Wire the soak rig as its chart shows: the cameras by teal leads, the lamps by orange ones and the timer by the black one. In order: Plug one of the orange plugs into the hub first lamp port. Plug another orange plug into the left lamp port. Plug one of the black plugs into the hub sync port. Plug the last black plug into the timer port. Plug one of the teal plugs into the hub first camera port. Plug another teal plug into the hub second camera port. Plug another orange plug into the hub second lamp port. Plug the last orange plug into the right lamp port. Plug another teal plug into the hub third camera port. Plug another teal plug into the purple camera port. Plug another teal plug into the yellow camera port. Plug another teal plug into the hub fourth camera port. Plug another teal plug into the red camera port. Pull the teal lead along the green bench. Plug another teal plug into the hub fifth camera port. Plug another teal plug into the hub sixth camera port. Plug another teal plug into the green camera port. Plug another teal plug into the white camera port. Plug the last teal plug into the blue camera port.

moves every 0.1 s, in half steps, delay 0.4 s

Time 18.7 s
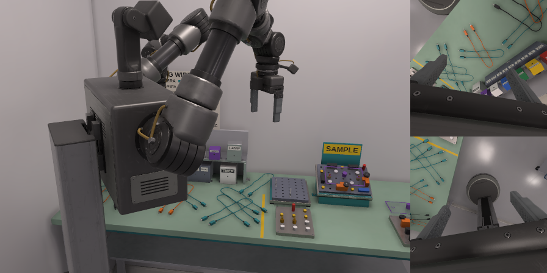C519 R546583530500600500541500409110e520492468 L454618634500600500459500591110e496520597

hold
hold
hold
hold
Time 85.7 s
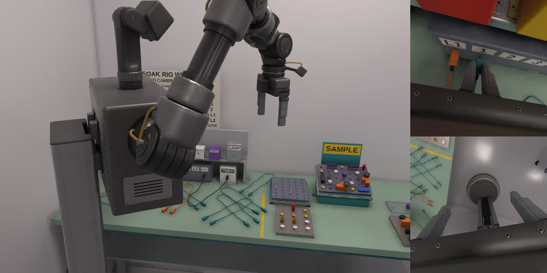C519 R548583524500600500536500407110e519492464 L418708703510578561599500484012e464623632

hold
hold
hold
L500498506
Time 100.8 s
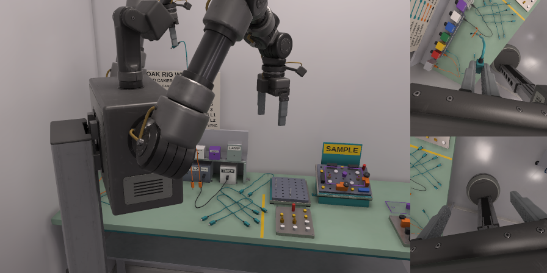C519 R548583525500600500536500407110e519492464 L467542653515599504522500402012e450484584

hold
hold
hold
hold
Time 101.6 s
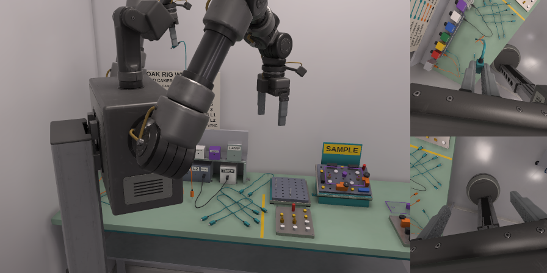C519 R548583525500600500536500407110e519492464 L467542653515599504522500402012e450484584

hold
hold
hold
hold
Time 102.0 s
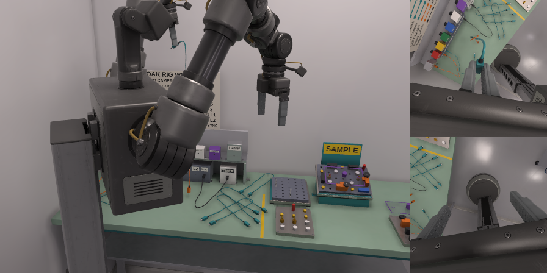C519 R548583525500600500536500407110e519492464 L467542653515599504522500402012e450484584

hold
hold
hold
hold
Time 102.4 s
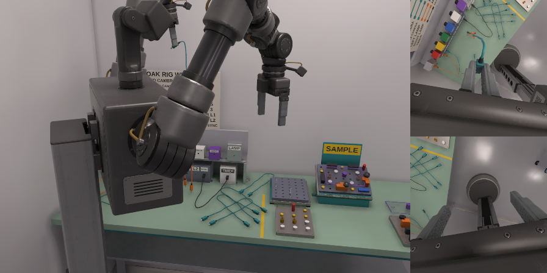C519 R548583525500600500536500407110e519492464 L467542653515599504522500402012e450484584

hold
hold
hold
hold
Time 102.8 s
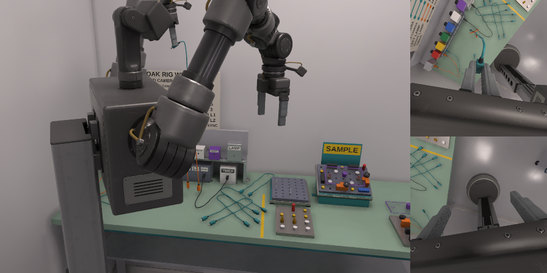C519 R548583525500600500536500407110e519492464 L467542653515599504522500402012e450484584

hold
hold
hold
hold
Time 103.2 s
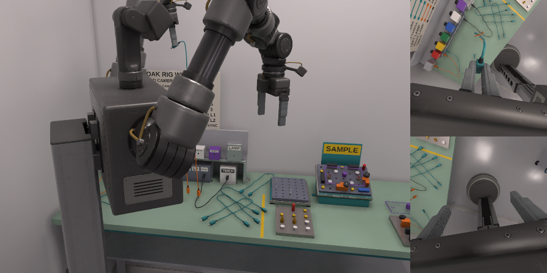C519 R548583525500600500536500407110e519492464 L467542653515599504522500402012e450484584

hold
hold
hold
hold
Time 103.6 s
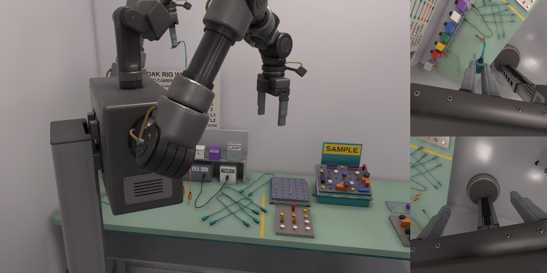C519 R548583525500600500536500407110e519492464 L467542653515599504522500402012e450484584

hold
hold
hold
hold
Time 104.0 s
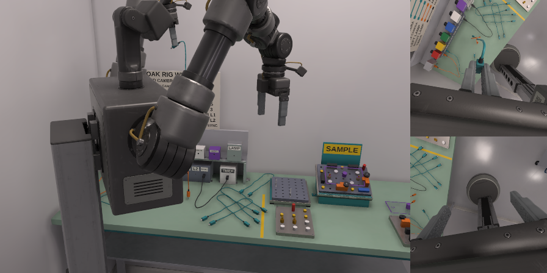C519 R548583525500600500536500407110e519492464 L467542653515599504522500402012e450484584

hold
hold
hold
hold
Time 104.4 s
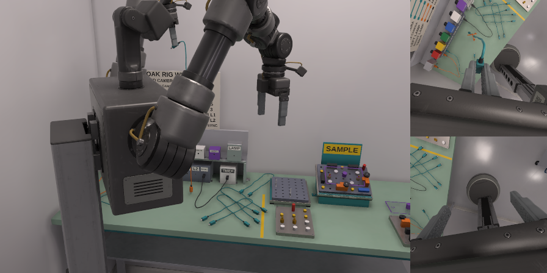C519 R548583525500600500536500407110e519492464 L467542653515599504522500402012e450484584

hold
hold
hold
hold
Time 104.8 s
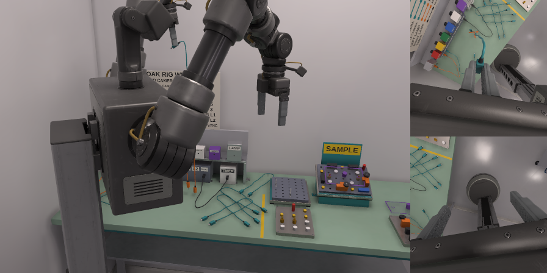C519 R548583525500600500536500407110e519492464 L467542653515599504522500402012e450484584

hold
hold
hold
hold
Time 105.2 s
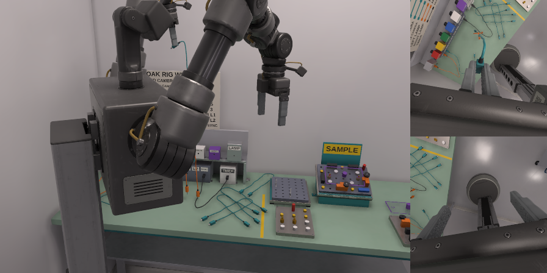C519 R548583525500600500536500407110e519492464 L467542653515599504522500402012e450484584

hold
hold
hold
hold
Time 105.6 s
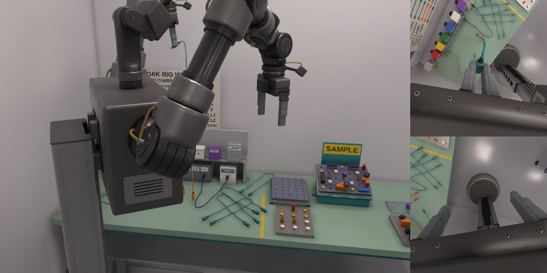C519 R548583525500600500536500407110e519492464 L467542653515599504522500402012e450484584

hold
hold
hold
hold
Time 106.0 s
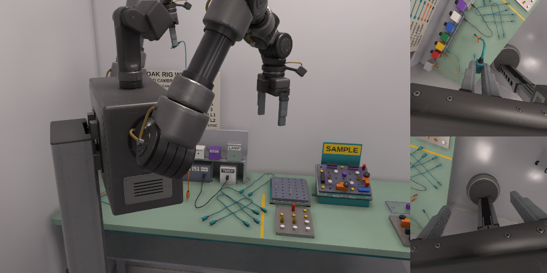C519 R548583525500600500536500407110e519492464 L467542653515599504522500402012e450484584

hold
hold
hold
hold
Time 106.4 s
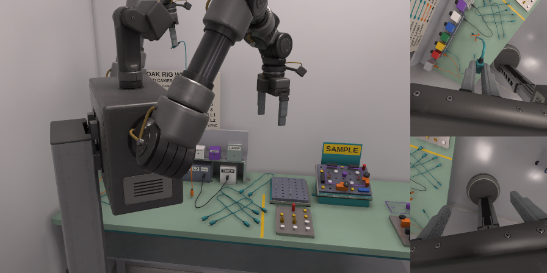C519 R548583525500600500536500407110e519492464 L467542653515599504522500402012e450484584

hold
hold
hold
hold
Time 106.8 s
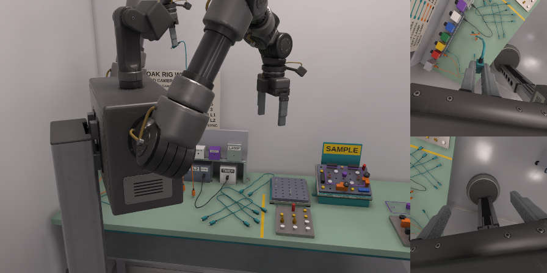C519 R548583525500600500536500407110e519492464 L467542653515599504522500402012e450484584

hold
hold
hold
hold
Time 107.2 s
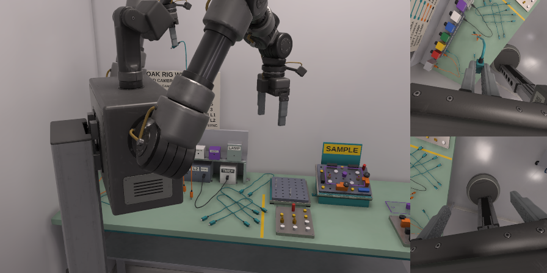C519 R548583525500600500536500407110e519492464 L467542653515599504522500402012e450484584

hold
hold
hold
hold
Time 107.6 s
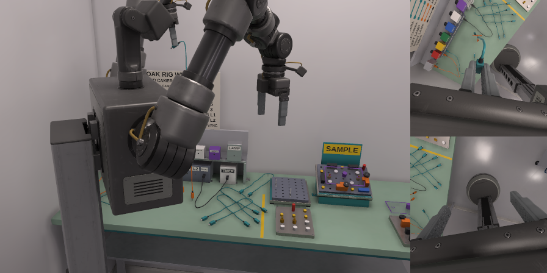C519 R548583525500600500536500407110e519492464 L467542653515599504522500402012e450484584

hold
hold
hold
hold
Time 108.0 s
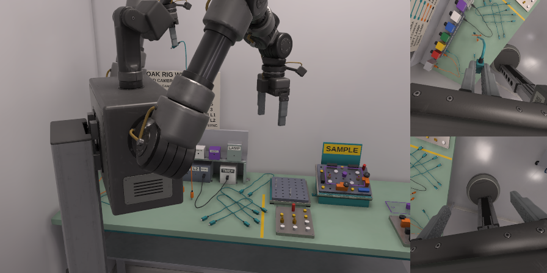C519 R548583525500600500536500407110e519492464 L467542653515599504522500402012e450484584

hold
hold
hold
L485502485500502500500
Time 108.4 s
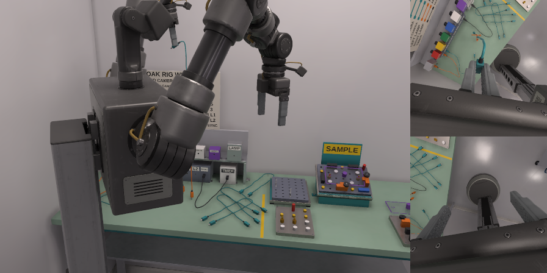C519 R548583525500600500536500407110e519492464 L467542653515599504522500402012e450484584

L468506470500504500500
L457508459500506500500
L456512458500508500500
L459524463
L466542471500506500500
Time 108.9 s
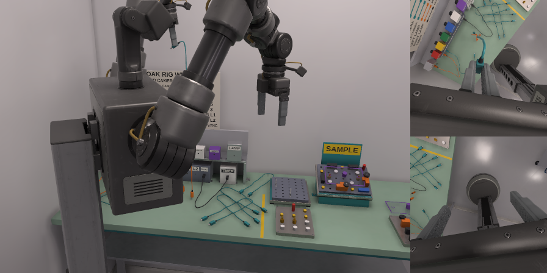C519 R548583525500600500536500407110e519492464 L465543651515599504521500402012e451484582

L477568481
L489592489
L496606495e573534528
L497612499e565538536
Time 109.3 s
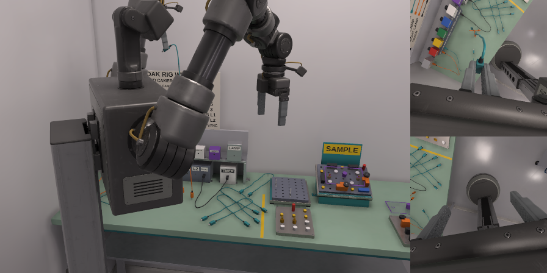C519 R548583524500600500536500407110e519492464 L457546644516599503517501401012e457484576

L497612497e558540545
L496612495e552544552
L497606497e542544554
L497600499e533544553
